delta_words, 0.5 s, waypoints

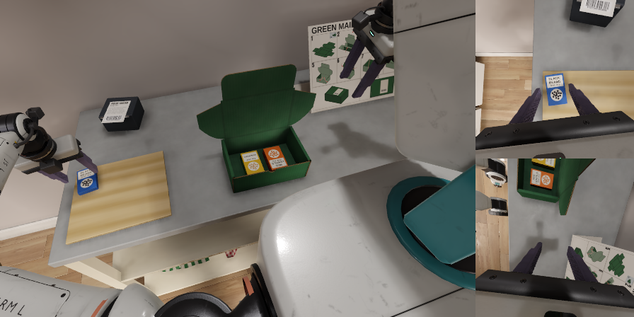R 308 397 576, -5 98 17, -24 -17 96, 66. L -489 566 402, -12 96 26, 91 0 42, 72. Base. Camera 624, -2 78 62, 100 3 0

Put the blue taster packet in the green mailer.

R right 0 L right 1 down 33 away 1 tipaway 0 B500500500
